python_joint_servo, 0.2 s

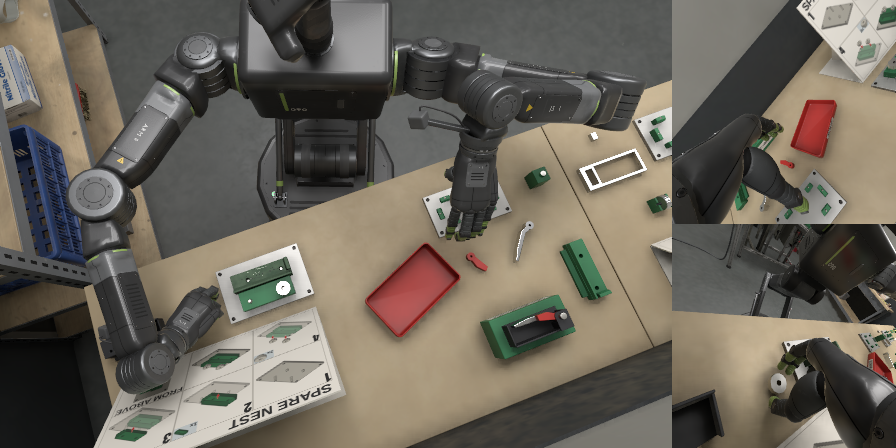R joints 106 30 -101 55 128 -111 -127, 534 -240 24, 0 0 -100, -91 42 0, 41, tips 15 19 125, 24 75 126, 6 75 125, -10 40 66, -21 39 59. L joints 129 72 -69 137 98 -102 67, 340 254 204, 0 0 -100, -100 -2 0, 96, tips 15 12 123, 21 -106 124, 4 -106 125, -13 -107 122, -28 -104 102. Torso joints 180. Base. Camera 574 45 1009, -23 0 -97, -1 100 0
right.servo_j([1.857, 0.532, -1.764, 0.954, 2.232, -1.944, -2.219])
right.gripper.move(0.041)
right.move_thumb(0.015, 0.019, 0.125)
right.move_index(0.024, 0.075, 0.126)
right.move_middle(0.006, 0.075, 0.125)
right.move_ring(-0.010, 0.040, 0.066)
right.move_little(-0.021, 0.039, 0.059)
left.servo_j([2.255, 1.252, -1.205, 2.393, 1.716, -1.774, 1.162])
left.gripper.move(0.096)
left.move_thumb(0.015, 0.012, 0.123)
left.move_index(0.021, -0.106, 0.124)
left.move_middle(0.004, -0.106, 0.125)
left.move_ring(-0.013, -0.107, 0.122)
left.move_little(-0.028, -0.104, 0.102)
torso.move(0.180)
base.move(0.000, 0.000, 0.000)

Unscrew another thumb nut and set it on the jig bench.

right.servo_j([1.894, 0.547, -1.735, 0.965, 2.265, -1.959, -2.124])
right.move_thumb(0.015, 0.018, 0.125)
